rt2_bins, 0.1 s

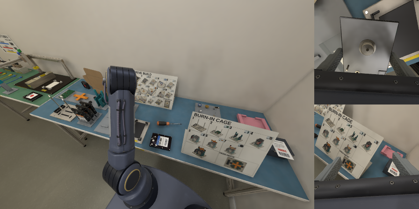R 319 -442 341, 74 58 -35, 68 -66 33, 110. L 334 481 79, 3 -1 -100, -31 -95 0, 101. Camera 43 40 736, 61 34 -71, 49 -87 0

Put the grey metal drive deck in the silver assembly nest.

0 128 128 128 128 128 128 0 128 124 128 129 129 142 51
